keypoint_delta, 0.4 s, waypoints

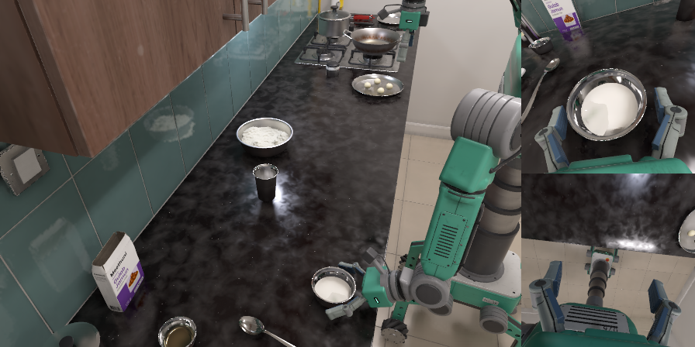R 420 479 1194, 0 100 0, 43 0 90, 116. L 132 788 568, -82 48 31, 35 0 94, 116. Base. Camera 1669, -3 61 79, 100 5 0

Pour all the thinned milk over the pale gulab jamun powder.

R500500500 L500500501485500462513499537 B500500500
